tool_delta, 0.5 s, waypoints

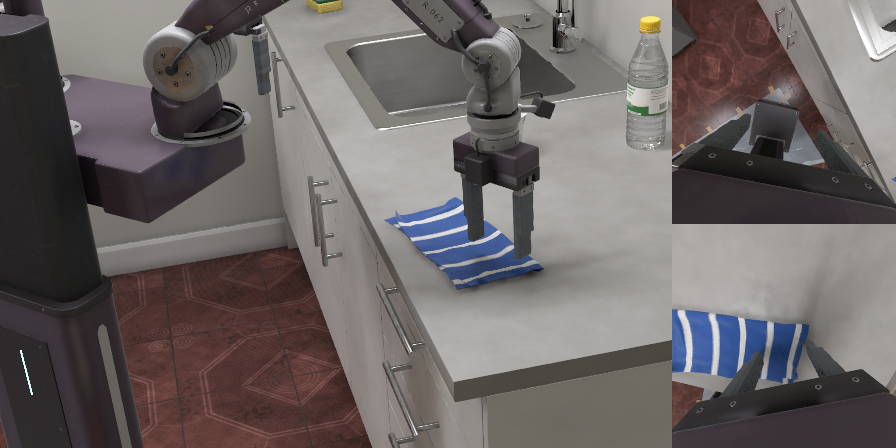R 160 742 1358, 1 100 -1, 67 -2 -75, 73. L -231 659 1847, 0 100 0, 83 0 -55, 110. Camera 787, -4 46 89, 100 9 0

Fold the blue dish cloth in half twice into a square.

R467503500500500573470 L500501500
